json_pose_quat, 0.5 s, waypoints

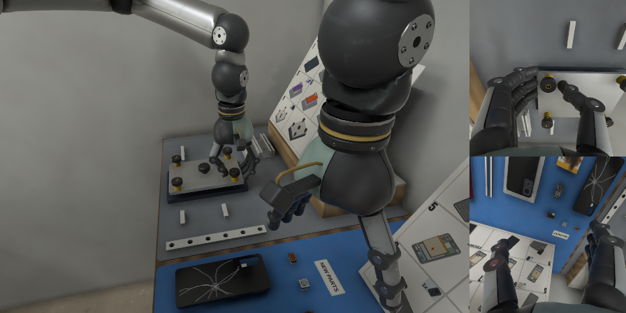R 398 -221 193, 0 0 -100, 0 100 0, 126, tips 0 -75 145, 23 74 147, 0 74 147, -23 74 147. L 500 137 69, 0 0 -100, -89 45 0, 32, tips 0 26 145, 23 -24 146, 0 -24 147, -23 -24 147. Base. Camera 188 -349 464, 46 71 -53, 82 -57 -5
{"right": {"position": [0.398, -0.221, 0.193], "rotation": [0.001, 0.000, -1.000, 0.000], "gripper": 0.126, "thumb": [0.000, -0.075, 0.145], "index": [0.023, 0.074, 0.147], "middle": [0.000, 0.074, 0.147], "ring": [-0.023, 0.074, 0.147]}, "left": {"position": [0.500, 0.137, 0.069], "rotation": [0.001, 0.523, -0.852, -0.002], "gripper": 0.032, "thumb": [0.000, 0.026, 0.145], "index": [0.023, -0.024, 0.146], "middle": [0.000, -0.024, 0.147], "ring": [-0.023, -0.024, 0.147]}, "base": [0.000, 0.000, 0.000]}

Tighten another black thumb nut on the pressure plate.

{"right": {"position": [0.398, -0.220, 0.193]}, "left": {"position": [0.500, 0.138, 0.068], "rotation": [0.002, 0.729, -0.685, -0.002], "gripper": 0.009, "thumb": [0.000, 0.021, 0.145], "index": [0.023, -0.016, 0.146], "middle": [0.000, -0.019, 0.146], "ring": [-0.023, -0.016, 0.147]}}
